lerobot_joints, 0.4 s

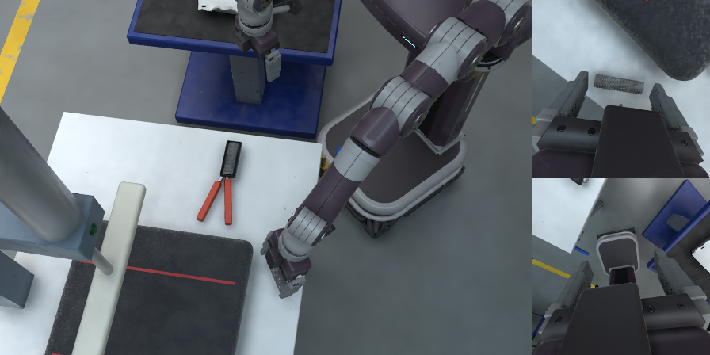R joints -14 13 33 87 0 47 14, 447 -93 192, 0 0 -100, 0 -100 0, 94. L joints 12 74 5 43 11 41 -32, 680 286 42, 30 -7 -95, -23 -97 0, 94. Torso joints 743. Camera 876 614 1375, -21 -36 -91, -81 58 -4
{"right_j1.pos": -13.9, "right_j2.pos": 12.8, "right_j3.pos": 33.5, "right_j4.pos": 86.6, "right_j5.pos": 0.0, "right_j6.pos": 47.1, "right_j7.pos": 13.9, "right_grip.pos": 100, "left_j1.pos": 11.5, "left_j2.pos": 74.2, "left_j3.pos": 5.4, "left_j4.pos": 43.1, "left_j5.pos": 11.4, "left_j6.pos": 41.2, "left_j7.pos": -32.2, "left_grip.pos": 100, "t1.pos": 742.6}

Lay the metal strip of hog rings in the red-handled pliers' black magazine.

{"right_j1.pos": -13.9, "right_j2.pos": 12.8, "right_j3.pos": 33.5, "right_j4.pos": 86.6, "right_j5.pos": 0.0, "right_j6.pos": 47.1, "right_j7.pos": 13.9, "right_grip.pos": 100, "left_j1.pos": 11.5, "left_j2.pos": 76.7, "left_j3.pos": 5.3, "left_j4.pos": 41.6, "left_j5.pos": 11.4, "left_j6.pos": 40.3, "left_j7.pos": -32.1, "left_grip.pos": 100, "t1.pos": 742.6}
